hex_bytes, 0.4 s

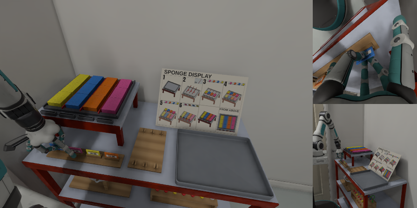R -388 546 385, 2 99 16, 13 -16 98, 1, tips 0 -8 146, 96 -31 142, 6 7 147, -6 7 147, -90 -29 144. Base. Camera 596, 3 62 78, 100 -5 0

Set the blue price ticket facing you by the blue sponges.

7FD822742800800800FFF800800800800800800800800800800800800800800800800800800
